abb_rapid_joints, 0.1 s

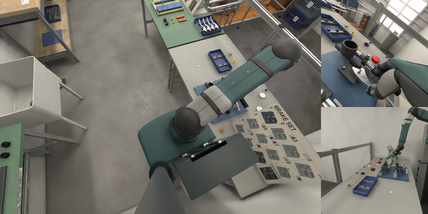R joints 82 60 110 -28 10, 153 -524 78, 10 -1 -99, 0 -100 2, 22, tips 15 28 124, 24 65 125, 7 66 125. Torso joints 852. Base. Head -25 68. Camera -9 148 928, 34 -16 -93, -42 -91 0
MoveAbsJ [82.1,59.6,110.2,-28.1,9.6], vmax, fine, tool0;
g_MoveTo 22.3;
Set_thumb [15.2,28.3,124.5];
Set_index [24.0,65.2,125.0];
Set_middle [6.8,65.9,125.3];
Set_torso [851.9];
Set_base [0.0,0.0,0.0];
Set_head [-25.1,68.1];

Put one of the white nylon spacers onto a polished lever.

MoveAbsJ [81.9,56.0,112.2,-26.5,6.7], vmax, fine, tool0;
g_MoveTo 22.8;
Set_thumb [15.4,28.0,124.5];
Set_index [24.0,65.1,124.9];
Set_middle [6.8,66.0,125.3];
Set_base [-0.1,0.0,0.0];
